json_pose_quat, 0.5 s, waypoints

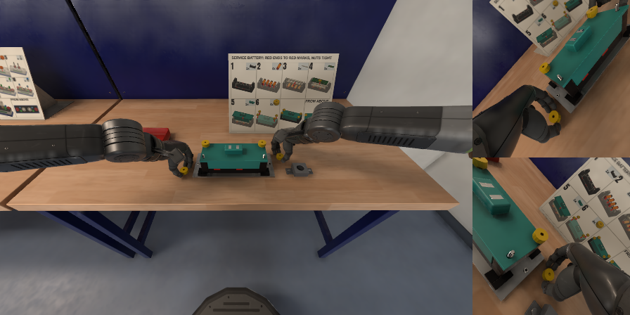R 568 -156 18, 0 0 -100, 94 33 0, 29, tips 15 24 124, 24 68 125, 6 68 125, -10 40 66, -21 39 60. L 502 174 18, 0 0 -100, -95 32 0, 28, tips 16 -25 124, 24 -68 125, 6 -68 125, -10 -40 66, -21 -39 60. Base. Head 0 36. Camera 165 0 413, 70 0 -71, 0 -100 0
{"right": {"position": [0.568, -0.156, 0.018], "rotation": [0.000, 0.580, 0.815, -0.001], "gripper": 0.029, "thumb": [0.015, 0.024, 0.124], "index": [0.024, 0.068, 0.125], "middle": [0.006, 0.068, 0.125], "ring": [-0.010, 0.040, 0.066], "little": [-0.021, 0.039, 0.060]}, "left": {"position": [0.502, 0.174, 0.018], "rotation": [0.001, -0.582, 0.813, 0.000], "gripper": 0.028, "thumb": [0.016, -0.025, 0.124], "index": [0.024, -0.068, 0.125], "middle": [0.006, -0.068, 0.125], "ring": [-0.010, -0.040, 0.066], "little": [-0.021, -0.039, 0.060]}, "base": [0.000, 0.000, 0.000], "head": [0.002, 0.621]}

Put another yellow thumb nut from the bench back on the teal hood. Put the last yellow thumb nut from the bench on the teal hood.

{"right": {"position": [0.567, -0.156, 0.019], "rotation": [0.000, 0.581, 0.814, -0.001], "gripper": 0.015, "thumb": [0.015, 0.031, 0.124], "index": [0.024, 0.059, 0.125], "middle": [0.006, 0.059, 0.125], "ring": [-0.010, 0.041, 0.066]}, "left": {"rotation": [0.003, -0.581, 0.814, 0.000], "gripper": 0.017, "thumb": [0.015, -0.026, 0.124], "index": [0.024, -0.064, 0.125], "middle": [0.006, -0.059, 0.125]}}
